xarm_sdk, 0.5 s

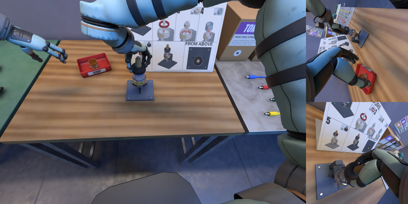R 517 -67 144, -1 1 -100, 48 -88 -1, 44, tips 14 11 105, 18 67 105, 3 68 105. L 586 212 163, 33 -2 -94, 16 99 4, 62, tips 13 -2 105, 18 -77 106, 4 -76 105. Base. Camera 150 -18 454, 55 -17 -82, -24 -97 4
right.set_servo_cartesian([517.3, -67.3, 143.6, -179.5, 0.3, 28.5])
right.set_gripper_position(460)
right.move_thumb(14.0, 11.3, 104.5)
right.move_index(18.4, 66.8, 105.1)
right.move_middle(2.8, 68.2, 105.1)
left.set_servo_cartesian([585.9, 212.2, 163.0, 177.7, 19.4, 170.0])
left.set_gripper_position(649)
left.move_thumb(13.0, -2.2, 104.8)
left.move_index(17.6, -76.5, 105.5)
left.move_middle(3.5, -76.0, 105.1)
base.move(0.0, 0.0, 0.0)

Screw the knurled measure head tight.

right.set_servo_cartesian([515.7, -68.4, 143.2, -180.2, 0.2, -34.0])
right.set_gripper_position(303)
right.move_thumb(14.4, 42.3, 95.5)
right.move_index(17.1, 45.7, 100.2)
right.move_middle(3.3, 55.1, 102.1)
left.set_servo_cartesian([585.5, 212.0, 163.4, 177.8, 19.4, 170.0])
left.set_gripper_position(652)
left.move_thumb(13.1, -1.4, 104.8)
left.move_index(17.6, -76.7, 105.5)
left.move_middle(3.6, -75.9, 105.9)
base.move(-0.1, 0.2, 0.0)
